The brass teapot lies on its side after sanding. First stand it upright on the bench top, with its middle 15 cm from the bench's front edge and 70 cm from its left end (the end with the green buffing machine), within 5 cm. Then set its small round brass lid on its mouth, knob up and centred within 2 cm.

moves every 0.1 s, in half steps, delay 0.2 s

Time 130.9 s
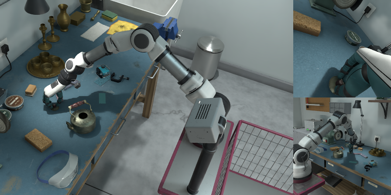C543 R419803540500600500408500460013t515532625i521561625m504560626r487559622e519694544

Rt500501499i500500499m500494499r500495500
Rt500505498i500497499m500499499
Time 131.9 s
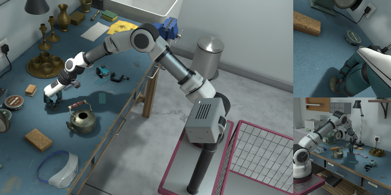C543 R419803540500600500408500460005t515536624i521559626m504554625r487551622e519694544

R509440491502496500500e515464478
R518426488502490500500i499489496e523456477
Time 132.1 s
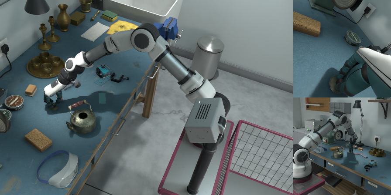C543 R419800540500600500408500460005t515537624i522559626m504554625r487551622e520692543

R531416480500484500500
R546416474500482500500t503513496m500497499
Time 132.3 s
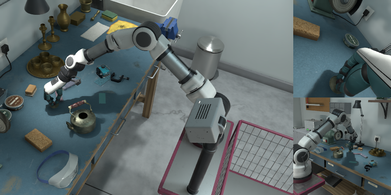C543 R421794539500600500409500458004t515537624i521559626m504554625r487551622e523687540

R560424464500478500500t503514495i499489496
R569438457500476498500
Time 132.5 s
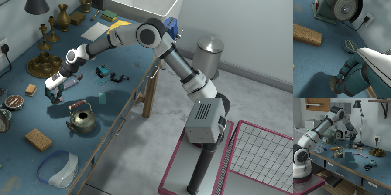C543 R425785537500600500412500452004t515537624i522559626m504554625r487551622e528680539

R577452452500476498500
R580468449500476500500i499488496
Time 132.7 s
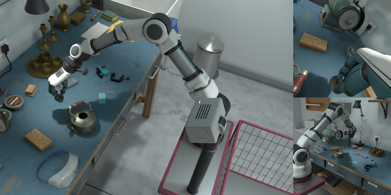C543 R431777533499600500417500445004t515537624i522559626m504553625r487551622e535674538

R584486447500472500500
R584500447500470498500
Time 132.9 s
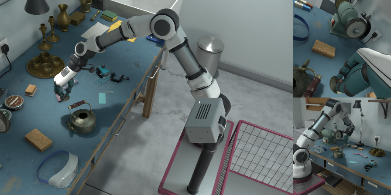C543 R440773528499600501422500438004t515537624i522559626m504553625r487551622e541668538

R569516457498472498500
R549526469498476500500e503502508
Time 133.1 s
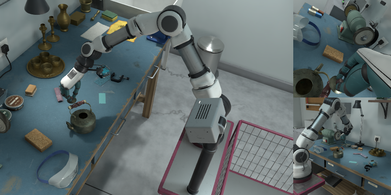C543 R449772522499600501429500430004t515537624i522559626m504553625r487551622e545665538

R529530482500484500500e493508509
R514524490500492498500
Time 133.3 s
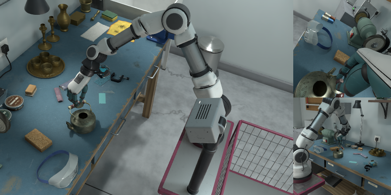C543 R455774519499600500436500423004t515537624i522559626m504553625r487551622e546665539

R507514497
hold
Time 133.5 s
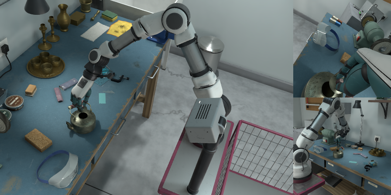C543 R458778517499600501440500420004t515537624i522559626m504553625r487551622e545666540

Rt504514496i498487495m500499499
hold
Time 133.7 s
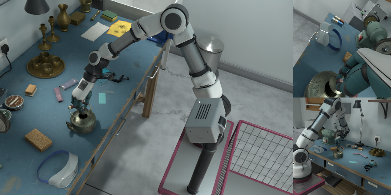C543 R458779517500600500441500419004t515537624i522559626m504553625r487551622e545667541

R500498498
R500508498498500502500
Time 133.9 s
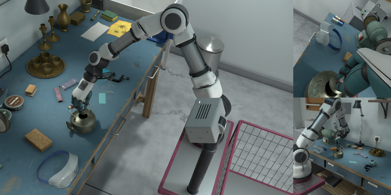C543 R458779517500600500441500419004t515537624i521559626m504553625r487551622e545667541

R498518500
R498522500496500501500
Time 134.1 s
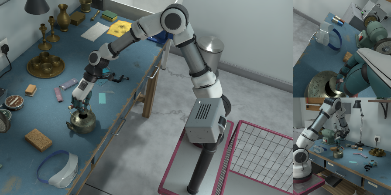C543 R458780517500600500441500419004t515537625i521559626m504553625r487551622e545667542

R500520498495500503500
R502516500495500503500
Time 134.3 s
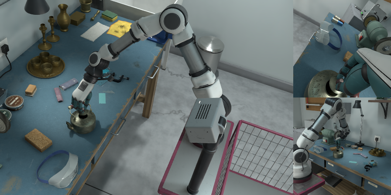C543 R458782517499600499441499419004t515537625i521559626m504553625r487551622e544669544

R500512500
R500510498
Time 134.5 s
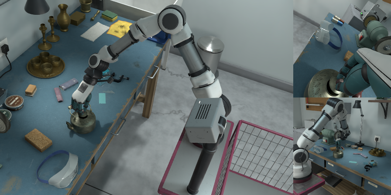C543 R458785517498600497441496420004t515537625i521559626m504553625r487551622e543671546

R500508498
R502504498
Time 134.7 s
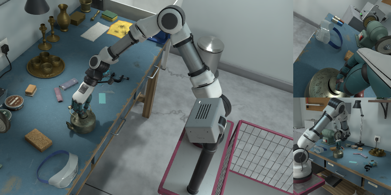C543 R458786517498600496441496419004t515537625i521559626m504553625r487551622e543672547

hold
hold
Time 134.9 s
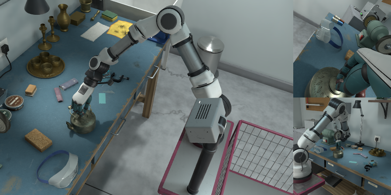C543 R458787517498600496441495419004t515537625i521559626m504553624r487551622e542672548

R500498498
Rt503511496i499490496m500499500
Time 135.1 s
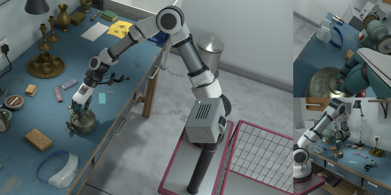C543 R458787517498600496441495419004t515537625i521559626m504553624r487551622e542672548

R500500498t501504499i500497499m501500500
Rt500499500i500501500m500501500r500501500
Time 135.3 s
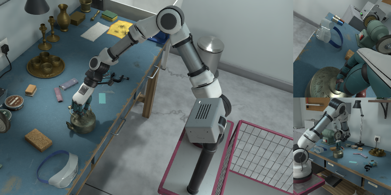C543 R458787517498600496441495419004t515537625i521559626m504553624r487551622e542672548

Rt500497500i500503500m500504500r500504500
Rt500495500i500505500m499506500r500506500
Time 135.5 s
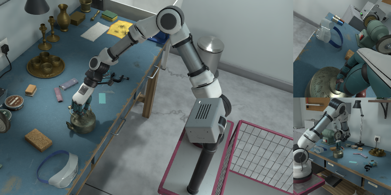C543 R458787517498600496441495420005t515536625i521560626m504553625r487551622e542672548

Rt500488499i500511499m500514500r500512500
R502492498t500491499i500507499m500511500r500509499
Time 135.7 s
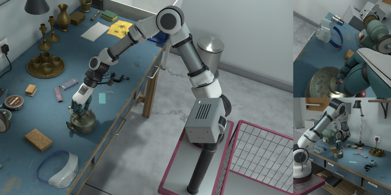C543 R458788517498600496441495419009t515534625i521562626m504556624r487554622e542673548

R502482498t500495500i500503500m500507501r500510500
R500472498i500499500
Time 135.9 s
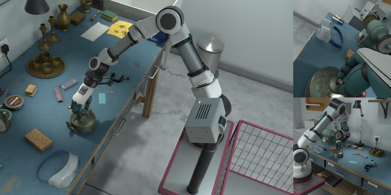C543 R458788517498600496441496419023t515528624i521568626m504564624r487561622e542672548

R500454498r500504500
R502436500i500499500
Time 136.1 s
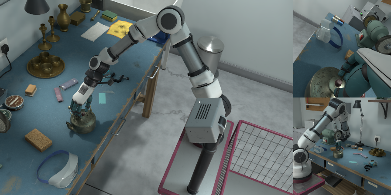C543 R458786517498600496441495419029t515525624i521569626m504568625r487566622e543671547

R506424503
R509418507
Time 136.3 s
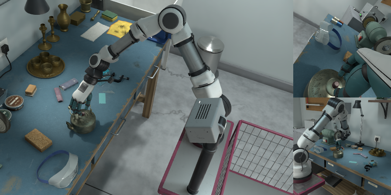C543 R458780517498600496441495419028t515525625i521569625m504568625r487568622e546667544

R512422512
R514436514
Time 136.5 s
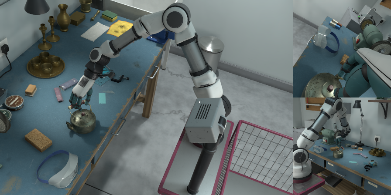C543 R458772518498600496441495419028t515525625i521568626m504568625r487568621e551663541

R512454512
R509472509
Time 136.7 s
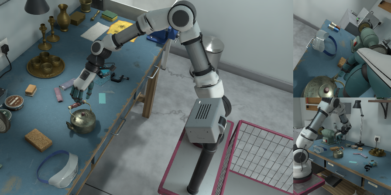C543 R460764520498600496441495420028t515525625i521568626m504568625r487568621e555660539

R505486505
hold
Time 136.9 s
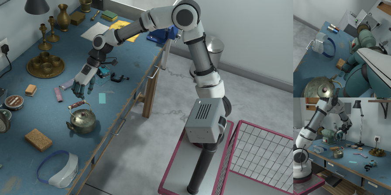C543 R461760521497600496441495420028t515525625i521568626m504568625r487568621e556659538

hold
hold
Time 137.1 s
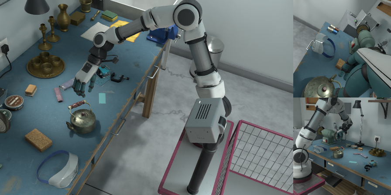C543 R461759522498600496441495420028t515525625i521568626m504568625r487568621e557659538

R501518490501500504500t500496500i500504500m500504500r500505500
R503540482503500510500
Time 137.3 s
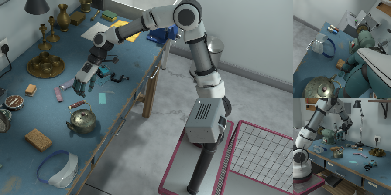C543 R461759522498600496441495420028t515525625i521568626m504568625r487568621e556659538

R503550480502500512500
R502548484502500512500r500501500e491514523
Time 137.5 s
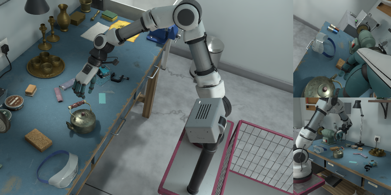C543 R461763520494600497441494420034t515522625i521571626m504571625r487572621e556660540

R501528490501500508500
R501508494501500504500
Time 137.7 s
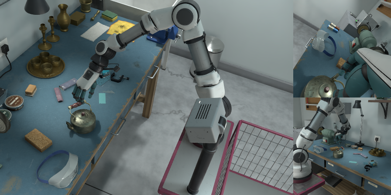C543 R461769519490599498441492419036t515521625i521572626m504572625r487573621e555661542

hold
hold
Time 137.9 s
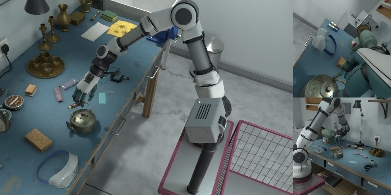C543 R461770518488599498441491419036t515521625i521572626m504572625r487573621e555662543

R501520494501500508500t500506500i500494500m500495500r500495500
R497544490500500514500
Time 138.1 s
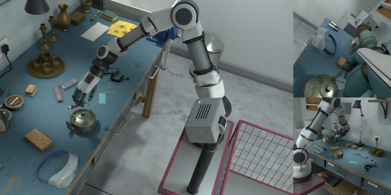C543 R461770518488599498441491419036t515521625i521572626m504572625r487573621e555662543

R495554489500500512500t500506500i500494500m500494500r500495500
R495552491501500508500t500505500i500494500m500494500r500495500
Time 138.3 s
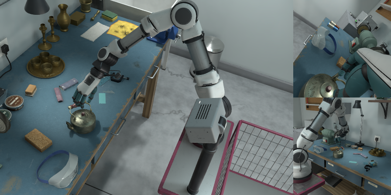C543 R460775518483598498442488419027t515526625i521568626m504568626r487569622e554665548

R495546495t500505500i500494500m500494500r500495500
R494536497t500504500i500494500m500494500r500495500
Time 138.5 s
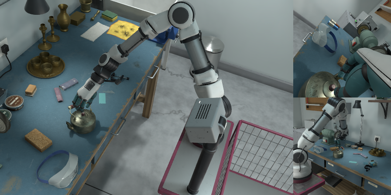C543 R459782517480598499442487419021t515529625i521564626m504565626r487567622e552670554

R496520497t500505500i500494500m500494500r500495500
Rt500505500i500494500m500494500r500495500
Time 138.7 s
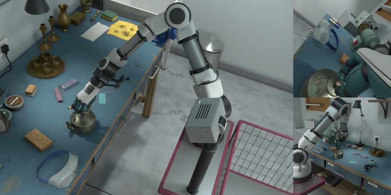C543 R458786517479598499442487419014t515531625i521560626m504561626r487563622e550673557

Rt500505500i500493500m500494500r500495500
Rt500500499i500499499m500494499r500495500
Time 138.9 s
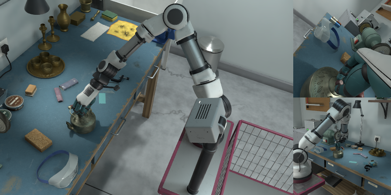C543 R458787517479598498442486419009t515534625i521558626m504557626r487560622e549674558

R500498498t500505498i499495498m500499499r500490500
Rt501511497i499492497m501499499r500492500
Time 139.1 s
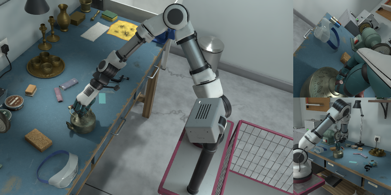C543 R458787517479598498442486419006t515534625i522557627m504553626r487557622e549674558

Rt501516495i499490496m501499498
Rt502516495i499489496m500497498
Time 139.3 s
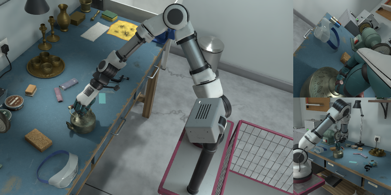C543 R458787517479598498442486419005t515535624i521557626m504554625r487551622e549674558

Rt501510497i499491497m500498499
hold
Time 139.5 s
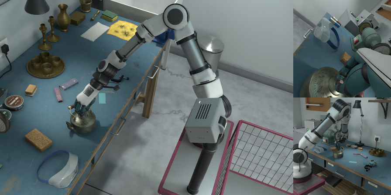C543 R458787517479598498442487419004t515536624i521557626m504554624r487549622e549674558

Rt502510497
hold
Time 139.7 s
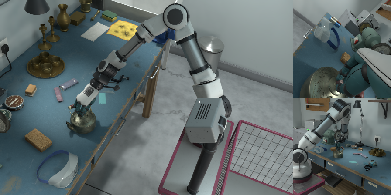C543 R458787517479598498442486419005t514536624i521557626m504554625r487549622e549674558

R501496496500500498500
R501490496501500494500
R499482496502500488500
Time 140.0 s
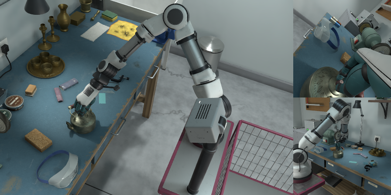C543 R458787517479598498442487419005t515536624i521557626m504554625r487549622e549674557

R496478497503500480500
R494474497501500476500
